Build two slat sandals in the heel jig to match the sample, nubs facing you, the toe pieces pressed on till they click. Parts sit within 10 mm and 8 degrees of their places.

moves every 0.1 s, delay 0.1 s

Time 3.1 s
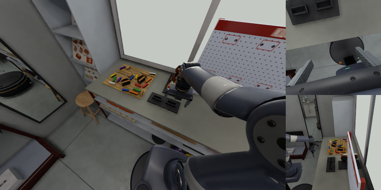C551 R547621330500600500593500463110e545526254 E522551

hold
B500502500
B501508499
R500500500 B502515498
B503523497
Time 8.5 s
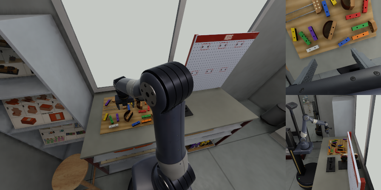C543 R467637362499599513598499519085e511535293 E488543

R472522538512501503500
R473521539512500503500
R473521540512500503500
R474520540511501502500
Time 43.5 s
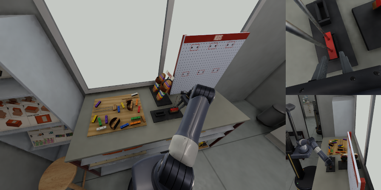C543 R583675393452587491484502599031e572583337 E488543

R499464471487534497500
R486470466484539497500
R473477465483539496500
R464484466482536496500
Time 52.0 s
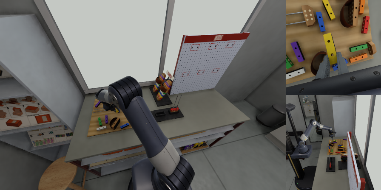C543 R448661374519596519592476532019e483557312 E488543

R550485505484484500500
R550484505485484503500
R550484505486484505500
R550485504488483507500
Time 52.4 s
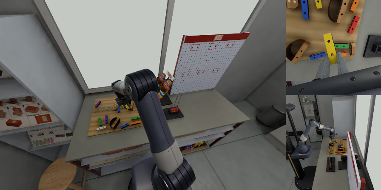C543 R470654376515599501581487557019e497551315 E488543

R551486504489482509500
R551486504490482510500
R551486506492482512500
R551487507495482513500
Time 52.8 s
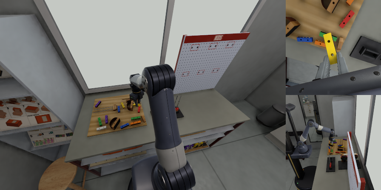C543 R492648378502599487563509577019e511547317 E488543

R550489507497483514500
R551489506499483514500
R551488506501483514500
R551485507503483514500
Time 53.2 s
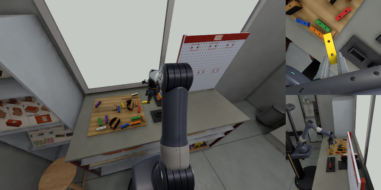C543 R514643381485597482538523590019e525546318 E488543

R552482509504482515500
R550481509506483515500
R547483508507484514500
R547483508509484513500
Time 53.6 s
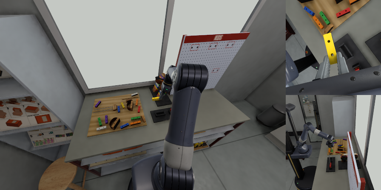C543 R536636385468593483509521597019e538547319 E488543

R546485509510486512500
R545487509510489510500
R546488508508491508500
R549488508506493506500
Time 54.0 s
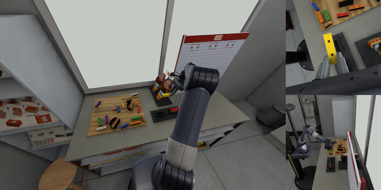C543 R556630389455589488487507599019e550551321 E488543

R549490507504495504500
R542498506503497502500
R530505504
R514505501
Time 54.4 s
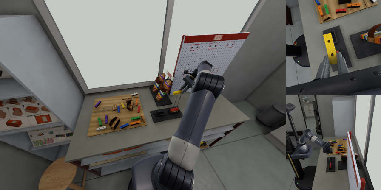C543 R575627392451587490480500598019e562560325 E488543

hold
R499500499
hold
hold
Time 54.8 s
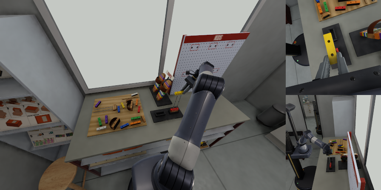C543 R577629393451587490480500598019e564562326 E488543

hold
R498499499
hold
hold
hold
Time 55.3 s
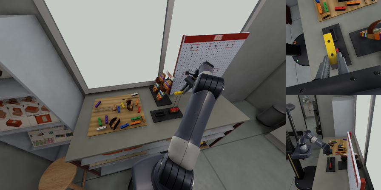C543 R577629393451587490480500598019e564562326 E488543

R503505499
R507510500500500501500
R506510500
R502507499
R500507499
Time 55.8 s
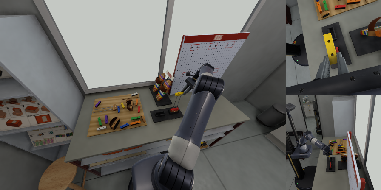C543 R579632393450586490480500598019e566564327 E488543

R500508499
R500505499
R500501499
hold
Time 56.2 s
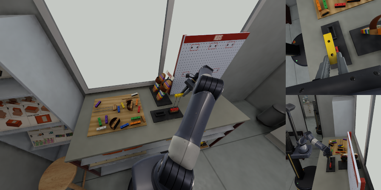C543 R579635393450586490480500598019e566565328 E488543

hold
R499512499
R498526499
R500535500
R502540500
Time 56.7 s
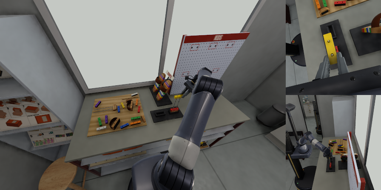C543 R579641393450586490480500598019e567566329 E488543

R501541499
R500541498
R500541498
R501540499
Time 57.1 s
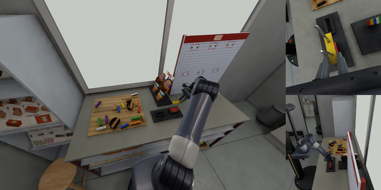C543 R579659393450586490480500598019e569573333 E488543

R501535499
R501528499
R500519499
R499511499500501499515
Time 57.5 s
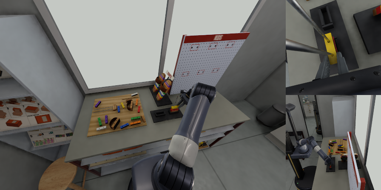C543 R580674393450586490480500598019e571581336 E488543

R499503499500500499512
R500500499501500500500
hold
R500499499500500500500
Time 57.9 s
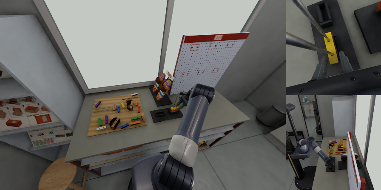C543 R580678393451586490481500598031e572582337 E488543

R499499499
hold
hold
hold
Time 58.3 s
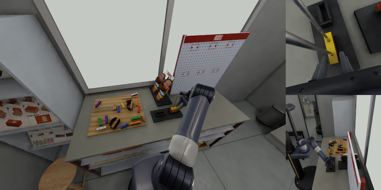C543 R580678393451586490481500598031e572582337 E488543

R506486501
R513473502
R516464495501501496500
R514461486501502493505
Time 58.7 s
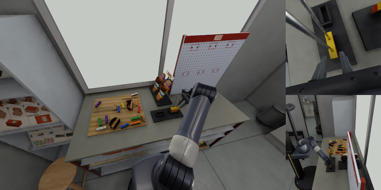C543 R583670393451587490481500598031e572581335 E488543

R506462474501502490500
R495468464502502490500
R480477461503500494500
R468484463502497498500
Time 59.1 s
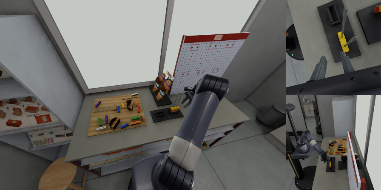C543 R584655381463593495484499599036e567562324 E488543

R458491470502495502500
R452496478502494506500
R449500485502494508500
R447503490502494508500
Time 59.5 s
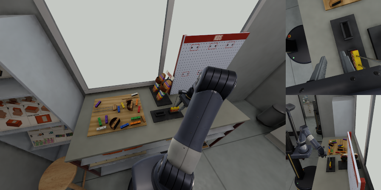C543 R565652370459591495477495597036e557548314 E488543

R446504491502494507500
R447505491501494505500
R447507491501495503500
R447509490500495502500
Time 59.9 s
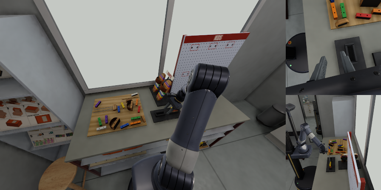C543 R542655366452588493469490595036e549545313 E488543

R448510490500495501500
R448510491500496501500
R447510492499496501500
R446511493498496501500
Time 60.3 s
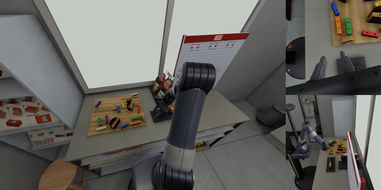C543 R519659362452587490463490592036e539543314 E488543

R448512494498496502500
R449512495497497503500
R449513497497497503500
R449514498496497503500
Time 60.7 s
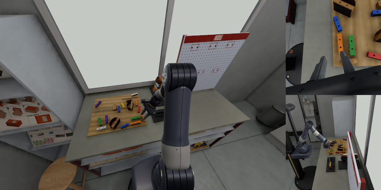C543 R496665360450585483458493590036e528546319 E488543

R449514497495498503500
R451514496495498504500
R452518494495498504500
R455522494496498503500
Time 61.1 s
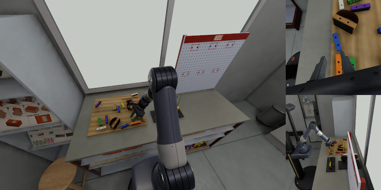C543 R473671358448581475454498589036e517552326 E488543

R468523495497499502500
R484521497498499502500
R495513499
hold
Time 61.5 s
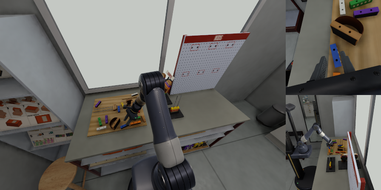C543 R462681356446579470452500588036e507561332 E488543

hold
hold
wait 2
R502499500
hold
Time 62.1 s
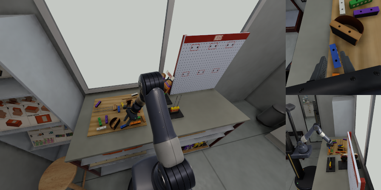C543 R462681357446579471452500588036e507562333 E488543

hold
hold
R502511500
R502522500500501500500
R501525500
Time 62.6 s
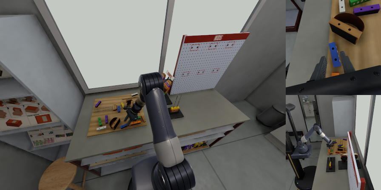C543 R462685357446579471452500588036e507564334 E488543

R500521500
R500513499
hold
R501499499
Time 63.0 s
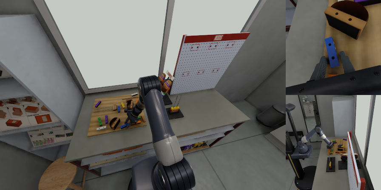C543 R462692357446579471453500588036e506570338 E488543

R501499500500500500473
hold
hold
hold
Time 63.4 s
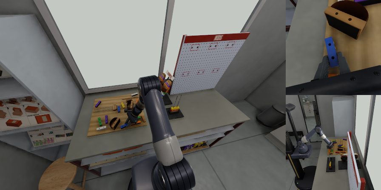C543 R462692357446579471453500588020e506570338 E488543

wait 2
R501498499
R501491500
R501482501
R501473501
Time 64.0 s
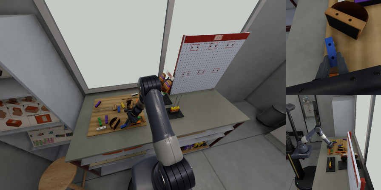C543 R462691357446579471453500588020e506569337 E488543

R501470501
R501471500
R502478498
R502488498
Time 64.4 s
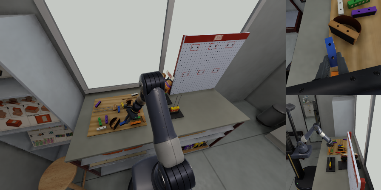C543 R462679358446579471453500588020e508561332 E488543

hold
hold
hold
R512493505500509495500
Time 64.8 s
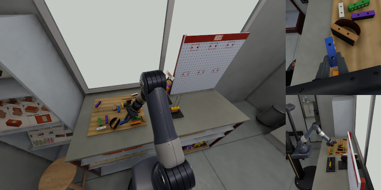C543 R463676357446579471453500588020e509559330 E488543

R525486511499518488500
R536481515497526484500
R540480516496532482500
R543479517496536482500
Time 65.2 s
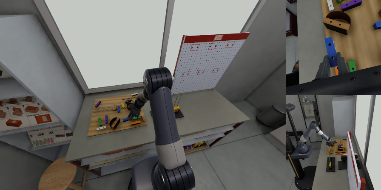C543 R472671362452586481476508597020e513552325 E488543

R544479517496536484500
R544479517496537485500
R544479517497538486500
R543480517498539487500
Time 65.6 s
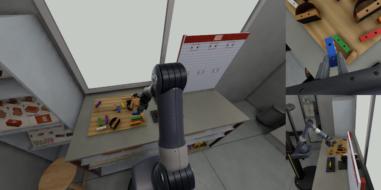C543 R490662369469595497532513594020e520544315 E488543

R543481517499539488500
R544480516500539489500
R545478514502540489500
R545476514504540490500
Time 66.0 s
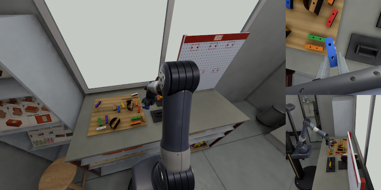C543 R509654376488599508581505559020e524540309 E488543

R543475514505540491500
R543474514507541491500
R542474513508540491500
R543474512510540491500
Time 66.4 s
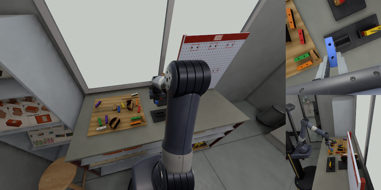C543 R528643382509598517600490502020e527537304 E488543

R544474510512540492500
R544474510514538492500
R545473510515538492500
R544474509515538492500
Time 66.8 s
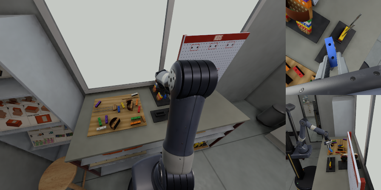C543 R547632387532592521581485444020e529536302 E488543

R543475507516538491500
R539483506515536490500
R533494505513532491500
R519510502507519494500
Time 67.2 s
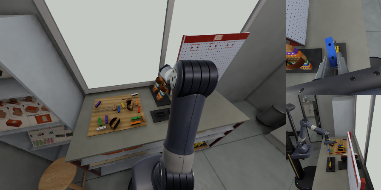C543 R565622390554583516537495407020e531537305 E488543

R506520499503507498500
R500515498
R499505498
hold
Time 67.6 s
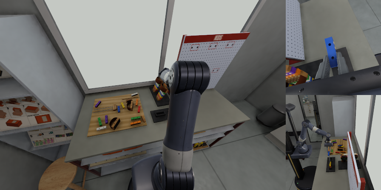C543 R570628391561579512519500402020e531540310 E488543

hold
hold
hold
R502506500
R504513500500499500500
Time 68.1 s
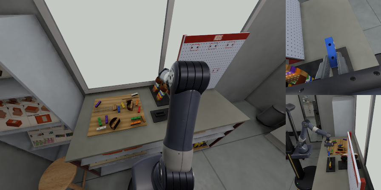C543 R570628391561579512519500402020e531540310 E488543

R503512500
R501508500
R500508499
R500509499
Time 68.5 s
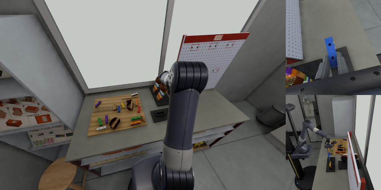C543 R571633391560579512520500402020e532542312 E488543

R500506499
hold
hold
hold
R501514499
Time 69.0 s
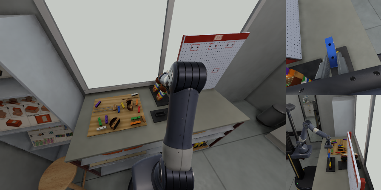C543 R571636391560579512520500402020e532542313 E488543

R502530499
R502540499
R501543498
R499545498
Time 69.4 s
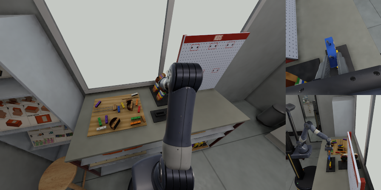C543 R571647391561579512520500402020e532546319 E488543

R498544499
R499540500
R500535500
R501524499
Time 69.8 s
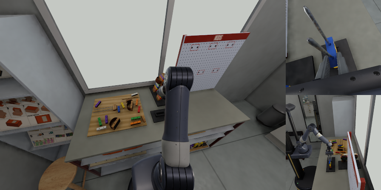C543 R571666391561579512520500402020e533555329 E488543

R500513499500500500514
R500504499500500500512
hold
hold
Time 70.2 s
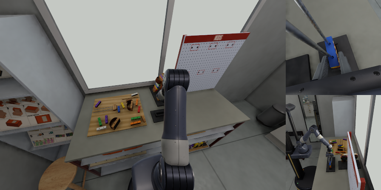C543 R571673391561579512520500402031e533559333 E488543

hold
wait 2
R491488498
R482477498
R474478504500501501500
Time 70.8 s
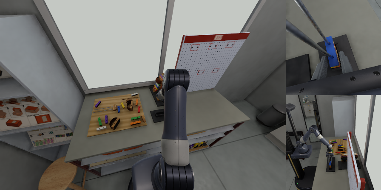C543 R569671390561579512520500402032e532558332 E488543

R469487512500504503540
R462497519499509508540
R456504524498513513540
R452507529499518517540
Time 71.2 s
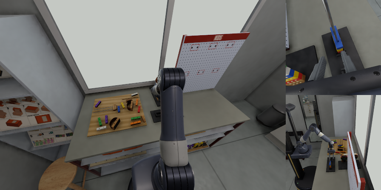C543 R556665395557582508513500401045e526557331 E488543

R452508531500521520540
R453509533502523521500
R453509536504524522500
R452508536507523521500
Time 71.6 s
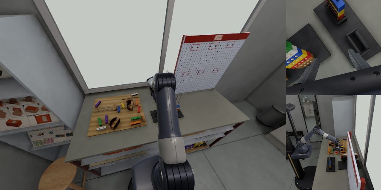C543 R535669409532595494483500401081e523569341 E488543

R452507535509523521500
R452506535510524520500
R453505536512524520500
R453504537514524519500
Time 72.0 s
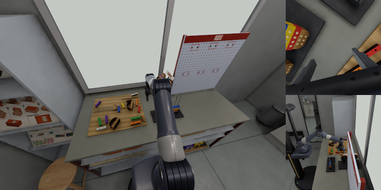C543 R514672425501600500450500413094e521580347 E488543

R455502537515524517500
R456503539516523515500
R457504540516522513500
R458507540514519510500
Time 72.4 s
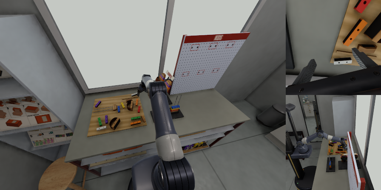C543 R493674441480595524423500436094e517586349 E488543

R460509537512514508500
R470515527508508504500
R483518515
R492513506501501501500
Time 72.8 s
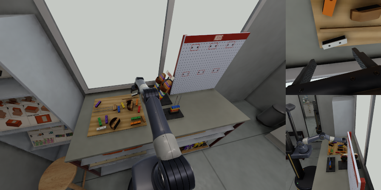C543 R477678456477587543412500453094e509602352 E488543

hold
hold
hold
R501511497501500500500
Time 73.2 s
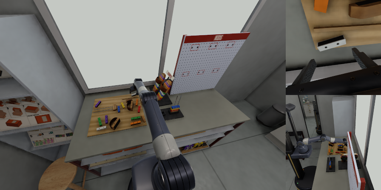C543 R474682458477587544411500454094e508608353 E488543

R501522495
R500525496
R499521498
R500512499
